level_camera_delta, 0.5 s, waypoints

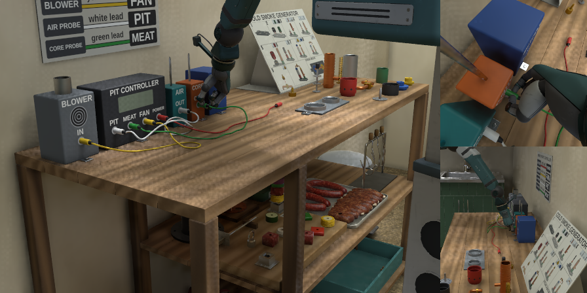R -57 355 1484, -59 78 -18, 48 53 70, 1, tips 17 35 106, 18 56 109, 7 45 62. Base. Camera 1192, -1 30 95, 100 2 0

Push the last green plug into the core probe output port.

R493498503501500500499t504518490i504483489m500500501 B500500500
